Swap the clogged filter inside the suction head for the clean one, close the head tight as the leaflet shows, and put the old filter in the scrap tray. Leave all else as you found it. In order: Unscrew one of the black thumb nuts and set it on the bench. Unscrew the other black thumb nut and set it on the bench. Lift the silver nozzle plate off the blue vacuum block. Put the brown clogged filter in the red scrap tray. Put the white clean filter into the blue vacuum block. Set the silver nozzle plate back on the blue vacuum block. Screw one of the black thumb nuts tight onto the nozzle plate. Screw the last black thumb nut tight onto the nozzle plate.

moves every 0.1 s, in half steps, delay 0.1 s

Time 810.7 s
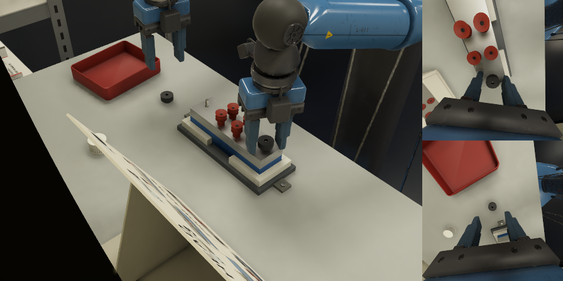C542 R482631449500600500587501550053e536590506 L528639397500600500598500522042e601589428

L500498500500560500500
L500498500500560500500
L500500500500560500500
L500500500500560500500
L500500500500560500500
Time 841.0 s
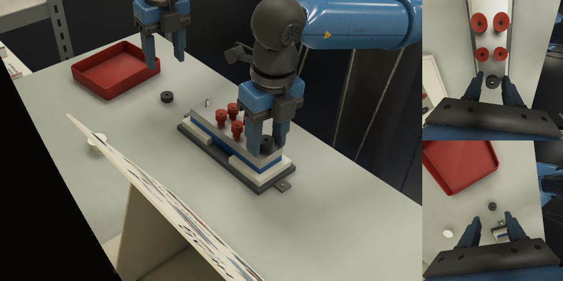C542 R482631449500600500587501550053e536590506 L528640397501600500588499547042e601589428

L501500498500560500500
L500500500500560500500
L500500500500560500500
L500500500500560500500
L500500500500560500500
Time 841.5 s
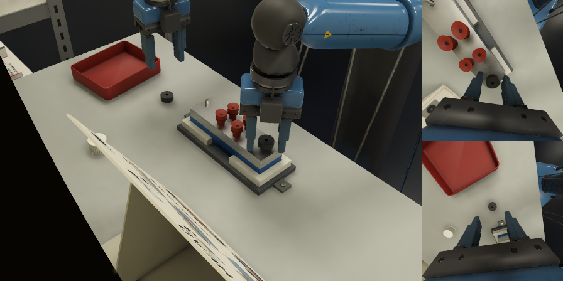C542 R482631449500600500587501550053e536590506 L528640396501600499599499485042e601589428

L500498500500560500500
L500498500500560500500
L500500500501560498500
L500500500501558498500
L500500500500558500500
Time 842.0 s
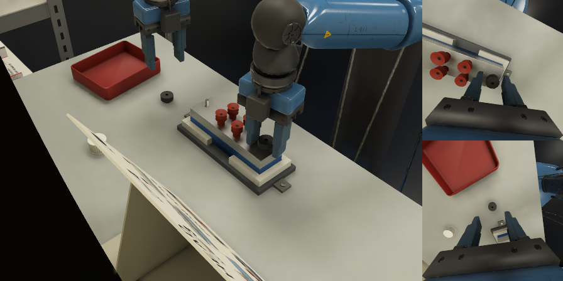C542 R482631449500600500587501550053e536590506 L528639396501600499574499433042e601589428

L500500500500560500500
L500500500500560500500
L499498502500560500500
L502498501500560500500
L500500500500560500500
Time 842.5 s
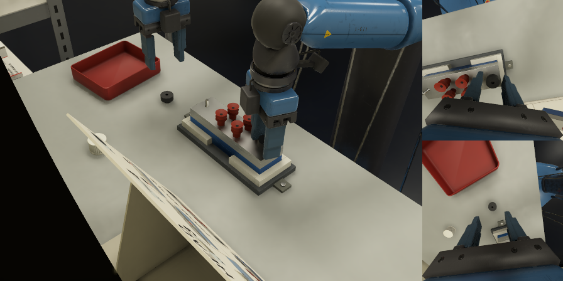C542 R482631449500600500587501550053e536590506 L528639396500600499525499403042e601589428

L500500500500560500500
L500500500500548500500
L500500500500524500500
hold
hold
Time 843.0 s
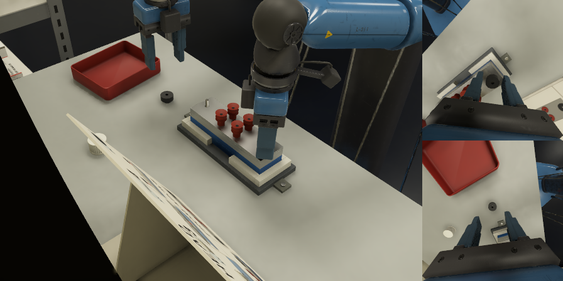C542 R482631449500600500587501550053e536590506 L528640396500600499486499401042e601589428

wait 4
L503498499500500500495
hold
L500500500
hold
L500500500500500500495
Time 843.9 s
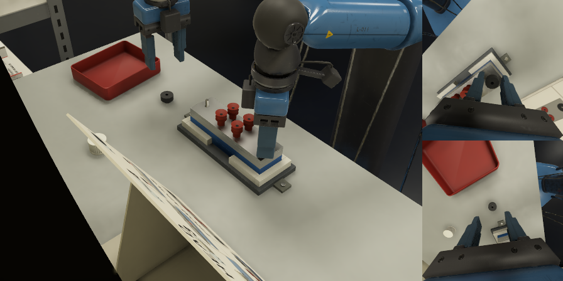C542 R482631449500600500587501550053e536590506 L528639396500600499486499401037e601589428

hold
L500500500500500500495
hold
L500498500500500500495
hold
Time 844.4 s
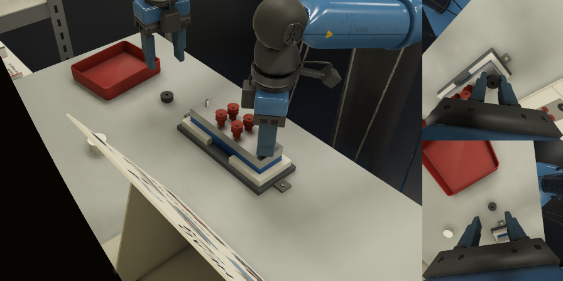C542 R482631449500600500587501550053e536590506 L528640396500600499486499401027e601589428

hold
hold
L500498500500500500505
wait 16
L500498500500484500500
L500498500500454500500
L500498500500430500500
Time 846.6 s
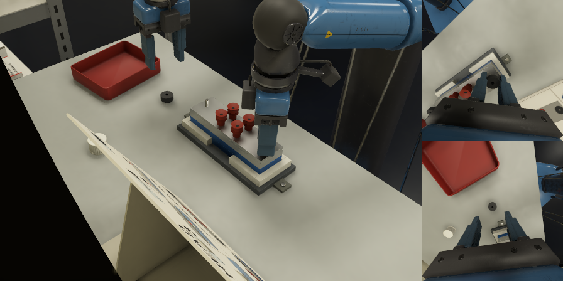C542 R482631449500600500587501550053e536590506 L528640396500600499491499400027e601589428

L500498500500424500500
L500498500500424500500
L500498500500422500500
L500498500500422500500
L500498500500422500500
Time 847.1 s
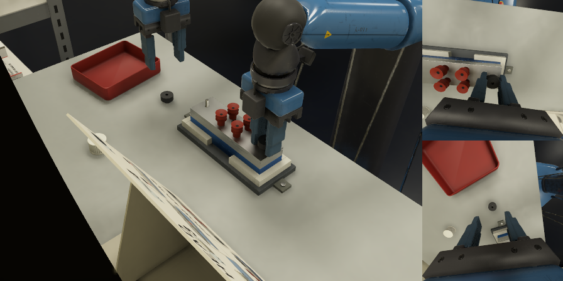C542 R482631449500600500587501550053e536590506 L528639396501600499558499418027e601589428

L500498500500422500500
L500498500499424502500
L500498500499424502500
L500498500500422500500
L500500500500422500500
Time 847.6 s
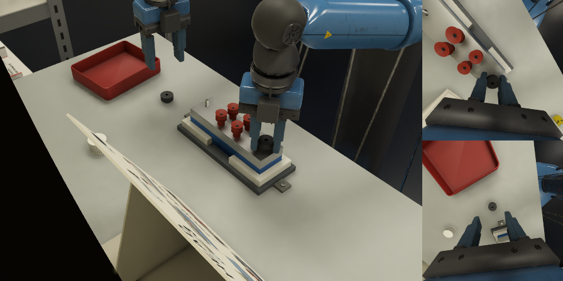C542 R482631449500600500587501550053e536590506 L528639396501600500599499487027e601589428

L500500500500422500500
L500498500500422500500
L502498501498424499500
L502500501498424499500
L502500501500422500500
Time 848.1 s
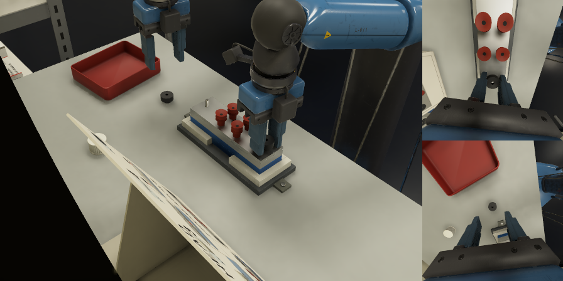C542 R482631449500600500587501550053e536590506 L528639397501600500582499558027e601589428

L502500501500422500500
L500500500500424500500
L500500500500422500500
L500500500500436500500
L502500501500470500500
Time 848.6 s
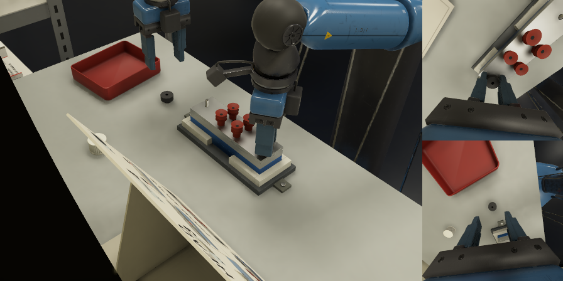C542 R482631449500600500587501550053e536590506 L528639397501600501528499596027e601588428

hold
hold
L500498500500500500500
hold
hold
L500496500
hold
L500500500
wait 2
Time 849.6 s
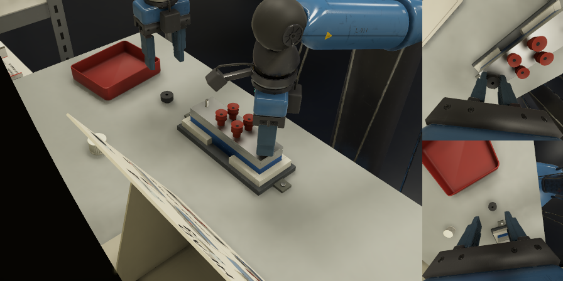C542 R482631449500600500587501550053e536590506 L528639396501600501514499599027e601589428

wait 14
L500500500500500500515
hold
hold
hold
hold
hold
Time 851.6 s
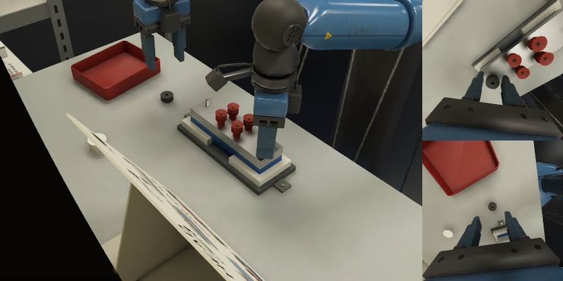C542 R482631449500600500587501550053e536590506 L528639396501600501514499599040e601589428

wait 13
L500498500
hold
hold
hold
L502500501500514500500
L502500501500538500500
L500500500500554500500
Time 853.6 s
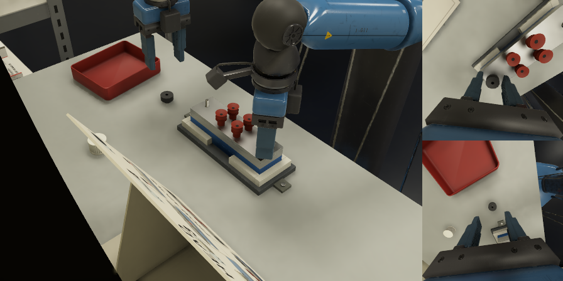C542 R482631449500600500587501550053e536590506 L528639396501600501523499597042e601589428

L500500500500560500500
L502498501500560500500
L502498501500560500500
L500500500500560500500
L500500500500560500500
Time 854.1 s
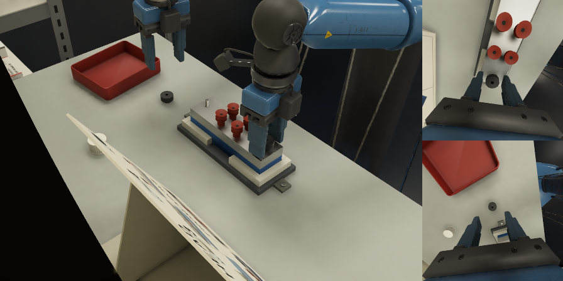C542 R482631449500600500587501550053e536590506 L528639397501600500572499569042e601589428

L500500500501560498500
L500500500501560498500
L500500500500560500500
L500498500500560500500
L500498500500560500500
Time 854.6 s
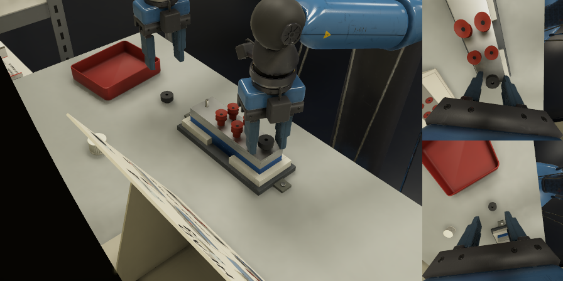C542 R482631449500600500587501550053e536590506 L528639396501600500598499518042e601588428

L500500500500560500500
L502500501500560500500
L500500500500558500500
L500500500500560500500
L500500500500560500500
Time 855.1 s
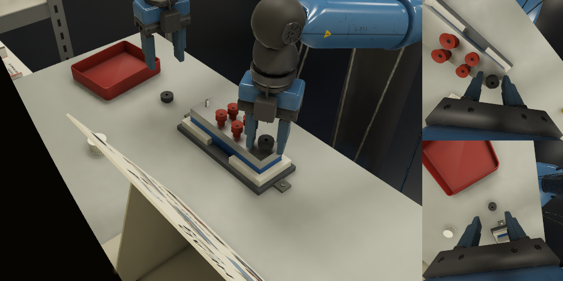C542 R482631449500600500587501550053e536590506 L528639396501600499592499461042e601589428

L500500500500560500500
L500498500500560500500
L500498500501558498500
L500500500501558498500
L498500499500560500500
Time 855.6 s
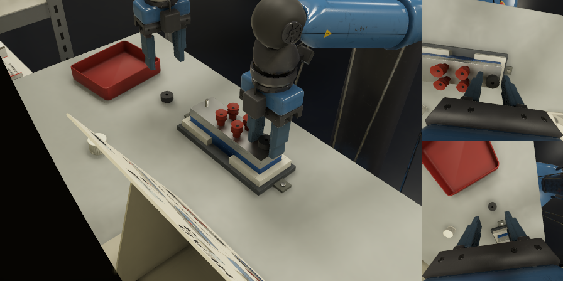C542 R482631449500600500587501550053e536590506 L528639396501600499556498417042e601589428

L500500500500560500500
L500500500500560500500
L502500501500560500500
L502498501500560500500
L501498498500546500500
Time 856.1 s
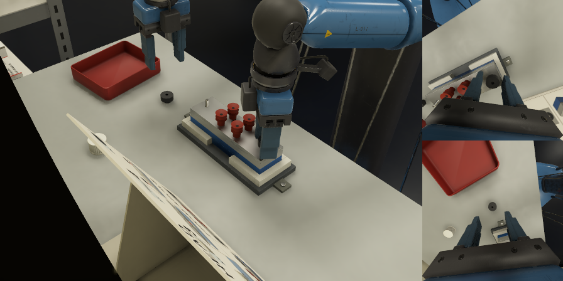C542 R482631449500600500587501550053e536590506 L528639396500600499501499400042e601589428

L501500498500522500500
L500500500
hold
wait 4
L498500499500500500495
hold
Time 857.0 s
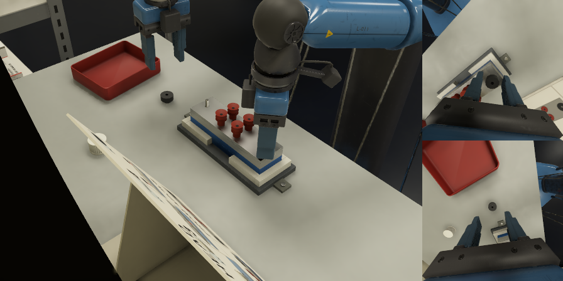C542 R482631449500600500587501550053e536590506 L528639396500600499485499401042e601589428

hold
hold
L502498501500500500495
hold
L500500500500500500495
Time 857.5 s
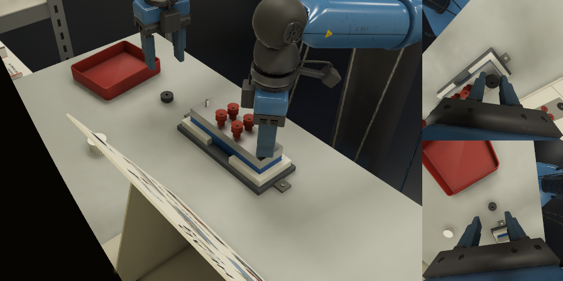C542 R482631449500600500587501550053e536590506 L528639396500600499485499401032e601589428

hold
L500500500500500500495
hold
hold
hold
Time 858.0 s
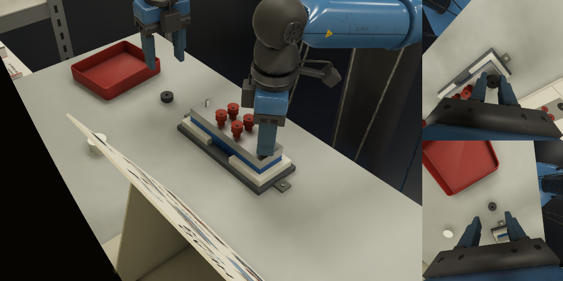C542 R482631449500600500587501550053e536590506 L528639396500600499485499401027e601589428

L500500500500500500505
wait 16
L500500500500482500500
L500500500500450500500
L500500500500428500500
L500500500500422500500
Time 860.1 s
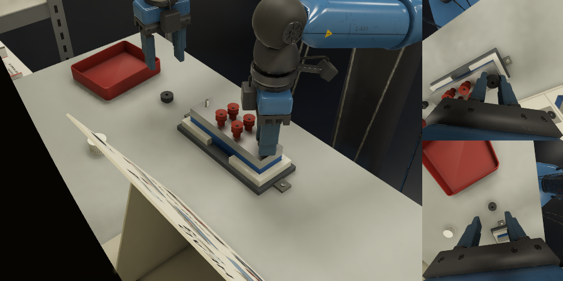C542 R482631449500600500587501550053e536590506 L528639396501600499511499401027e601589428

L500500500500422500500
L500500500500424500500
L500500500499424502500
L500500500497422501500
L500500500500422500500
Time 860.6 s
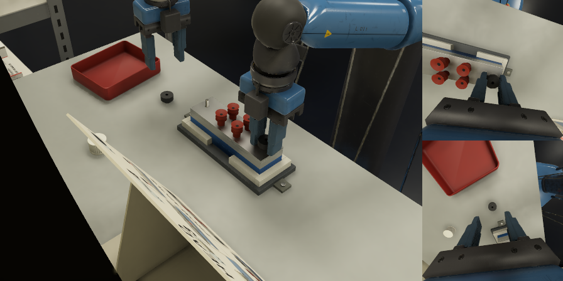C542 R482631449500600500587501550053e536590506 L528639396501600499570499429027e601589428

L500500500500422500500
L500500500500422500500
L500500500500424500500
L500500500500424500500
L500500500500422500500
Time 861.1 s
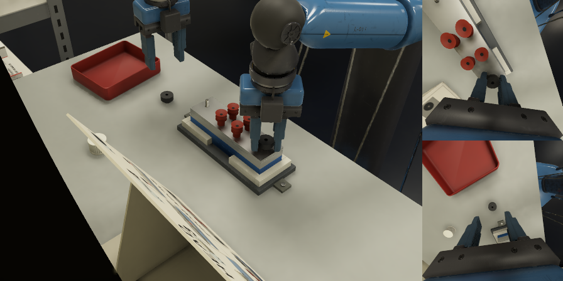C542 R482631449500600500587501550053e536590506 L528639396501600500600499503027e600588428

L500500500500422500500
L500500500500424500500
L500500500500424500500
L500500500499422502500
L500500500497422501500
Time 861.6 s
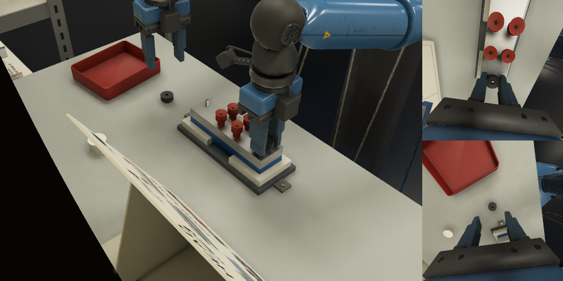C542 R482631449500600500587501550053e536590506 L528639396501600501571499570027e600588428

L500500500500422500500
L500500500500424500500
L500500500500442500500
L500500500500472500500
hold
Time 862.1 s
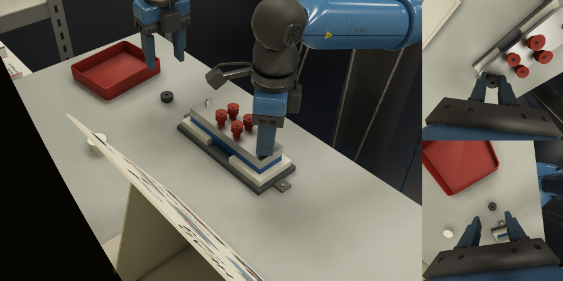C542 R482631449500600500587501550053e536590506 L528639396501600501515499599027e601588428

hold
L500500500500500500500
L500498500
hold
L500498500
L500496500
hold
L500496500
hold
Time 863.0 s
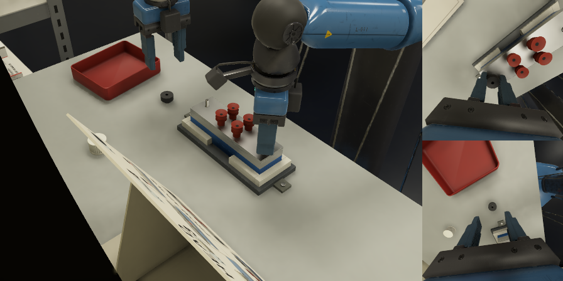C542 R482631449500600500587501550053e536590506 L528639396501600501514499599027e601588428

L500498500
L500496500
hold
hold
L500498500
